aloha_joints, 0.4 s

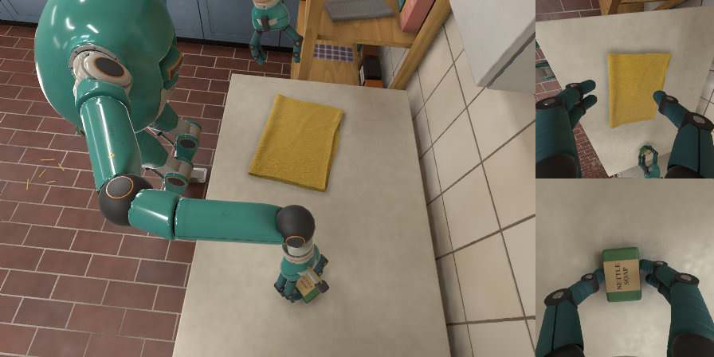R joints 85 89 -57 70 -100 77 -36, 590 -594 871, 22 -25 -94, -76 -65 0, 49, tips 0 -34 145, 12 26 146, -12 37 146. L joints 143 40 -81 94 -76 87 75, 477 -53 1040, 25 -5 -97, 95 -18 26, 80, tips 0 49 145, 12 -48 147, -12 -48 147. Torso joints 379. Camera 490 -718 1598, -1 47 -88, 99 9 4
[2.497, 0.701, -1.411, 1.649, -1.319, 1.518, 1.310, 0.63, 0.000, 0.049, 0.145, 0.012, -0.048, 0.147, -0.012, -0.048, 0.147, 1.476, 1.545, -0.993, 1.214, -1.750, 1.346, -0.626, 0.39, 0.000, -0.034, 0.145, 0.012, 0.026, 0.146, -0.012, 0.037, 0.146, 0.379]

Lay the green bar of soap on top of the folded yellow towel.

[2.497, 0.702, -1.411, 1.650, -1.319, 1.518, 1.311, 0.64, 0.000, 0.050, 0.145, 0.012, -0.048, 0.147, -0.012, -0.048, 0.147, 1.506, 1.571, -0.976, 1.239, -1.743, 1.393, -0.626, 0.22, 0.000, -0.012, 0.139, 0.012, 0.003, 0.139, -0.012, 0.018, 0.143, 0.379]
